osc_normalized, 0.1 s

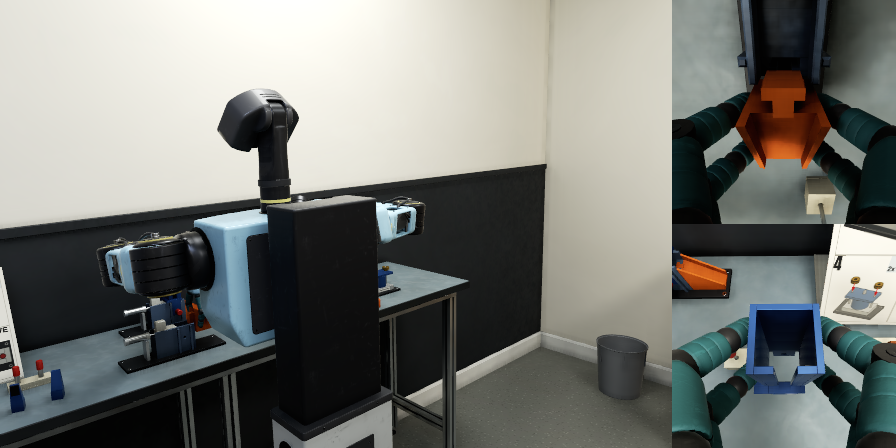R 525 -270 225, 74 0 -67, 0 -100 0, 33, tips 19 -24 130, 19 25 131, -19 25 131, -19 -24 131. L 518 -26 79, -1 0 -100, 100 -1 -1, 33, tips 19 24 130, 19 -25 131, -19 -25 131, -19 24 131. Base. Camera -825 547 579, 77 -62 -17, -63 -78 -4

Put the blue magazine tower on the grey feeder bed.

[0.000, 0.000, 0.000, 0.000, 0.000, 0.000, 0.67, 0.000, 0.000, 0.000, 0.000, 0.000, 0.000, 0.000, 0.000, 0.000, 0.000, 0.000, 0.000, 0.000, 0.000, 0.000, 0.000, 0.000, 0.000, 0.67, 0.000, 0.000, 0.000, 0.000, 0.000, 0.000, 0.000, 0.000, 0.000, 0.000, 0.000, 0.000, 0.000, 0.000, 0.000]
